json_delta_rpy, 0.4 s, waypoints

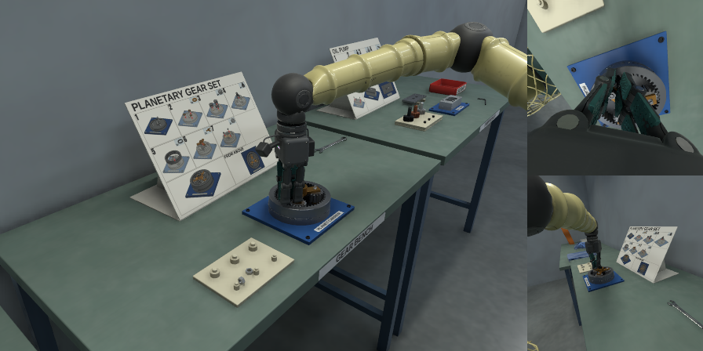R 730 -64 78, -1 0 -100, 78 -63 0, 12. Base. Camera 292 634 530, 53 -72 -44, -81 -59 0

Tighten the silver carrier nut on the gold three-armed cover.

{"arm": {"position": {"x": 7.8, "y": -13.5, "z": 0.6}, "rotation": {"roll": -0.4, "pitch": -0.4, "yaw": -44.9}, "grip": 0.00}}
